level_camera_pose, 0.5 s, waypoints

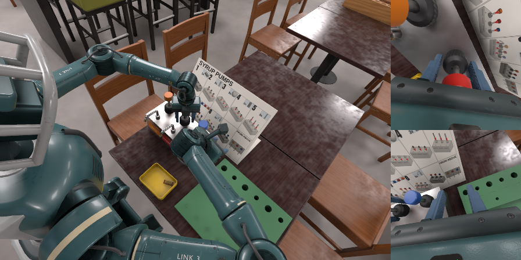R 128 606 359, 57 71 41, 58 0 -81, 44. L 9 710 545, 0 100 0, 100 0 3, 55. Base. Camera 850, 6 82 57, 100 -7 0
R532652340557571541558500419044 L502678386500600500600500503055 B500500500

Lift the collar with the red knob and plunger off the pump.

L502678386500600500600500494034
